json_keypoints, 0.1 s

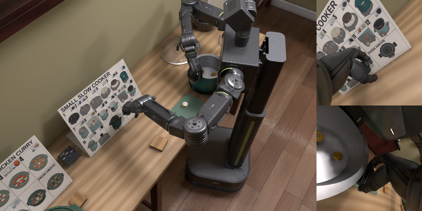R 249 11 131, 16 20 -97, -76 64 0, 55, tips 13 2 105, 20 70 105, 5 70 105, -9 36 47, -19 35 43. L 520 291 104, -1 0 -100, -89 45 1, 34, tips 13 -16 104, 20 -62 106, 6 -63 105, -8 -34 55, -18 -33 50. Base. Camera 204 1169 1399, 12 -59 -80, -98 -20 0
{"right": {"points": [228.9, -12.7, 246.8, 277.2, -12.8, 130.8, 219.9, 35.5, 131.1], "thumb": [13.1, 2.2, 104.5], "index": [19.6, 69.6, 105.0], "middle": [5.1, 69.7, 105.3], "ring": [-8.8, 36.3, 46.9], "little": [-18.5, 35.3, 42.7]}, "left": {"points": [520.6, 290.6, 223.9, 495.9, 302.6, 104.1, 543.8, 278.7, 103.8], "thumb": [12.7, -16.2, 104.2], "index": [19.8, -61.9, 105.5], "middle": [5.6, -62.7, 104.9], "ring": [-8.0, -33.8, 55.0], "little": [-17.9, -33.1, 49.6]}, "base": [0.0, 0.0, 0.000]}

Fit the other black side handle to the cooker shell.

{"right": {"points": [228.1, -13.0, 240.1, 271.7, -7.8, 124.5, 226.2, 31.0, 124.6], "thumb": [13.6, 22.0, 103.6], "index": [18.9, 60.4, 104.6], "middle": [5.6, 62.0, 104.4], "ring": [-8.9, 36.6, 46.9], "little": [-18.2, 35.3, 42.6]}, "left": {"points": [520.8, 290.8, 223.7, 496.3, 302.7, 103.9, 543.8, 279.0, 103.6], "thumb": [12.1, -16.3, 104.2], "index": [20.0, -61.2, 105.0], "middle": [5.6, -62.6, 104.9], "ring": [-8.0, -33.8, 54.6], "little": [-17.3, -33.4, 48.8]}, "base": [0.1, -0.1, 0.000]}
